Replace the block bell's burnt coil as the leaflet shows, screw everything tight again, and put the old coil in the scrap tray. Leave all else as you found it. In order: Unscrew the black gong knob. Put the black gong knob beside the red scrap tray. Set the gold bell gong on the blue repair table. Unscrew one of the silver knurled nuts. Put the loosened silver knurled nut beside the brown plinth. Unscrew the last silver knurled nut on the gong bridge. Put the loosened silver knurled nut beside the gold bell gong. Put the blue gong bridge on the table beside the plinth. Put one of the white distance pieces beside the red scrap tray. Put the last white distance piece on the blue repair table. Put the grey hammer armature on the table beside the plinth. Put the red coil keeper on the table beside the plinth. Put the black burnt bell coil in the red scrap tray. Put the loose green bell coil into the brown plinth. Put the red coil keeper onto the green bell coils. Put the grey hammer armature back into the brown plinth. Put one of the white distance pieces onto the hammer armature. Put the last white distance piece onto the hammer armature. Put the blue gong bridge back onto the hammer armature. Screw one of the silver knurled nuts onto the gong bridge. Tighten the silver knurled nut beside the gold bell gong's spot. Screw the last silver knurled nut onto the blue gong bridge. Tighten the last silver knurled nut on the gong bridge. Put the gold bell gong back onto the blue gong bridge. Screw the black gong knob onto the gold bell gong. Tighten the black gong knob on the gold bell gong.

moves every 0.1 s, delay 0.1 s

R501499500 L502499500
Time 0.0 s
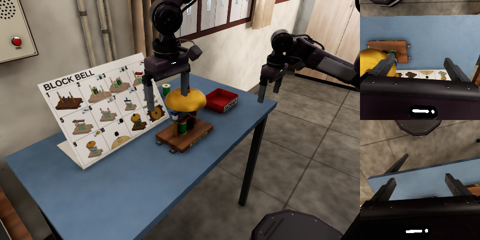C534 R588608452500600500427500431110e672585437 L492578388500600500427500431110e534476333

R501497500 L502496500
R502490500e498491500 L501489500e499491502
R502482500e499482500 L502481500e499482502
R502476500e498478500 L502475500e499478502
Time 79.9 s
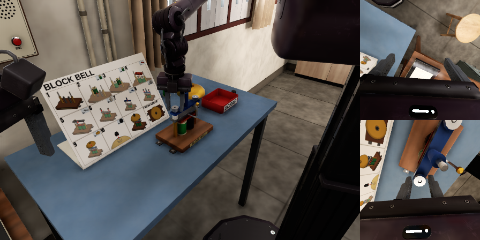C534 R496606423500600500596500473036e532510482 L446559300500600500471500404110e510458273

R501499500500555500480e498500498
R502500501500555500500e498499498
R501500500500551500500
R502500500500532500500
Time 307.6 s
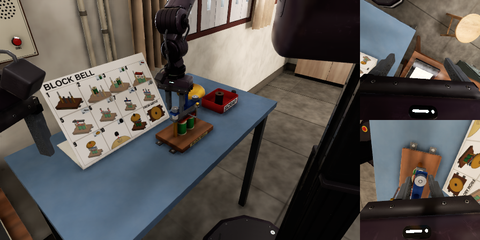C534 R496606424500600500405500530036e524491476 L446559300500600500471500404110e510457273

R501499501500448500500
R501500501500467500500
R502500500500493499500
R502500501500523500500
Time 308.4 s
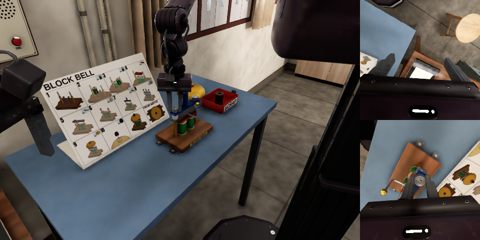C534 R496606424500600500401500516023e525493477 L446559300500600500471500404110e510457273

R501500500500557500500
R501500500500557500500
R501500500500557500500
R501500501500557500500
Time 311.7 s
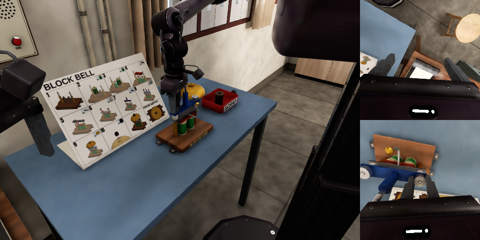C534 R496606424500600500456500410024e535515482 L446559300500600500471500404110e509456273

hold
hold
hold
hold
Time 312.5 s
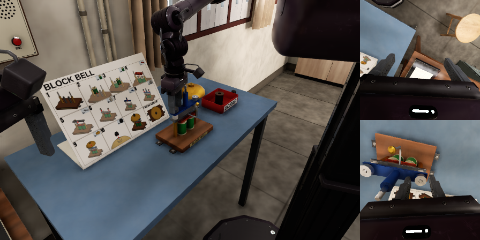C534 R496604424500600500461500408040e534514482 L446559300500600500471500404110e509456274

R502466502500480500500e491462503
R503470507500487500500e496464504
R504478516500496500500e504473508
R506490529500502500500
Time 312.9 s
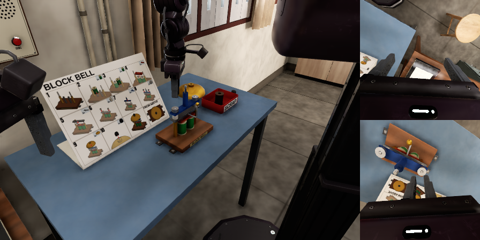C534 R496591426500600500484500401022e532499485 L446559300500600500471500404110e509456273

R509503541500504500500
R510512549500504500500
R510516550500504499500
R510516551500504500500e529499517
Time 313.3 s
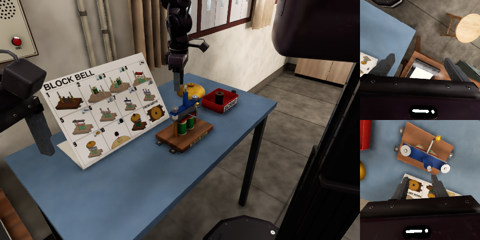C534 R500593444500600500479500402049e543496494 L446559300500600500471500404110e509456273

R510515551500504500500e531501516
R510514551500504500500e532506514
R511515551500504500500e528503511
R511515551500504501500
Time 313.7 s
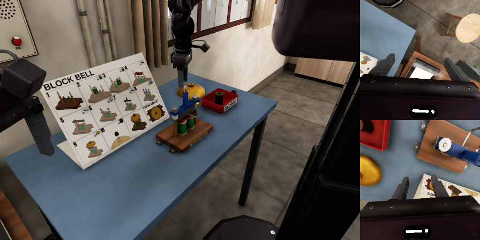C534 R503600466500600500473500404049e558497502 L446559300500600500471500404110e509456273

R510515550500504501500
R511515549501504500500
R511515548501504500500
R511515549500504500500
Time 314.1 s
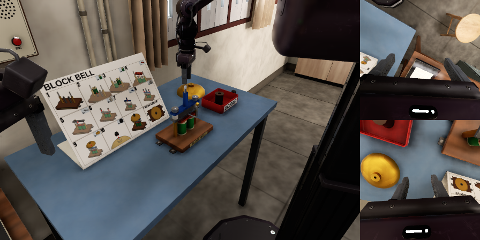C534 R508607489500600500467500406049e568498505 L446559300500600500471500404110e509456273

R511515550500504500500
R511514550500504500500e500502500
R511514550501504500500e495503499
R509515547501504501500e492507498
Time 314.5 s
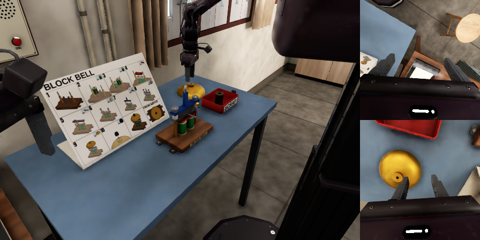C534 R512614511501600500461500408049e572499505 L446559300500600500471500404110e509456274

R509519540500504501500
R506521528500503500500
R503522514501502500500
R500516503
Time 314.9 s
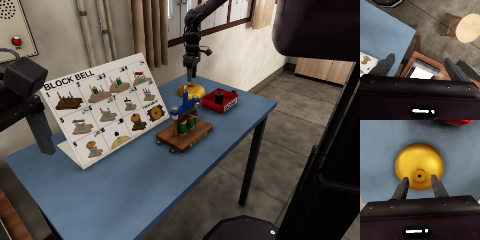C534 R515623527500600499457500410049e568504504 L446559301500600500471500404110e509456274

R500506499
R501500499
hold
hold
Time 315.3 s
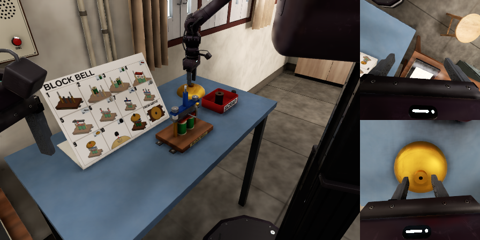C534 R515626527500600500456500410049e566506503 L446559300500600500471500404110e509456273

hold
hold
R499499499
R499499498
hold
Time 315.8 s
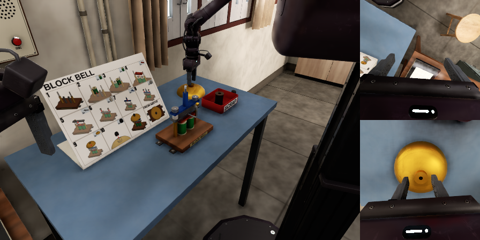C534 R514626527500600500456500410049e566506503 L446559300500600500471500404110e509456274

hold
hold
R501505499
R500511498
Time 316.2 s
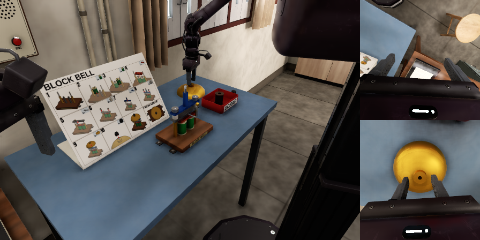C534 R514626526500600500456500410049e566506503 L446559300500600500471500404110e509456273

R500512498
R500508500
hold
R501500500
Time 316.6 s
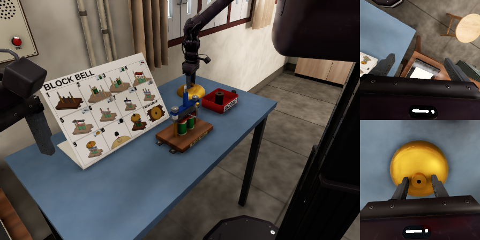C534 R514631526500600500456500410049e563509501 L446559300500600500471500404110e509456273

R501499500500500500473
hold
R501499499
hold
hold
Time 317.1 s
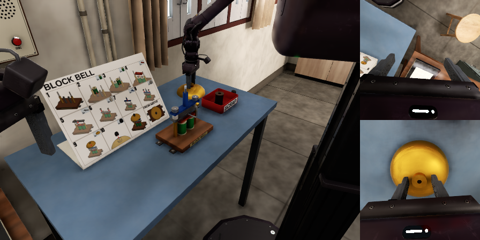C534 R514631526500600500456500410049e563510501 L446559300500600500471500404110e509456273

hold
hold
hold
R501498499
R501493499
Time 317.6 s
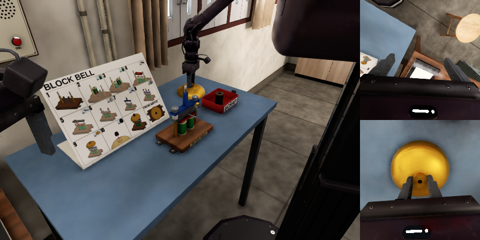C534 R514631526500600500456500410031e563510501 L446559300500600500471500404110e509456273

R501487499
R501484500
R502484499
R502489499
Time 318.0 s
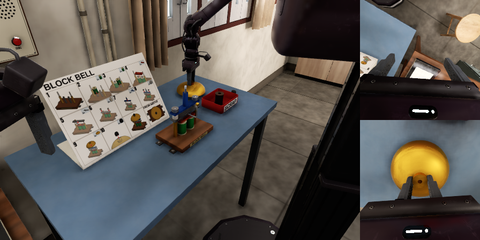C534 R514627526500600500456500410031e565507502 L446559301500600500471500404110e509456273

hold
R501498499
hold
R501494498500499500500
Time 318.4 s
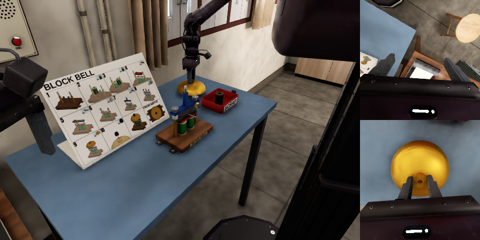C534 R514626526500600500456500410031e566506503 L446559301500600500471500404110e509456273

R500481495500495500500
R499467490500490500500e509481505
R498459480500486501500e512478507
R497458468500484500500e514480505
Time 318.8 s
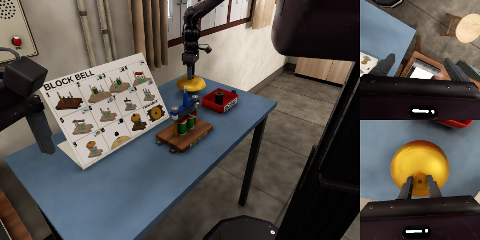C534 R513616523500600500466500406031e569502505 L446559301500600500471500404110e509456273

R496463458500484500500e511485503
R495469453500484500500
R497472452500484500500
R498472453499485500500
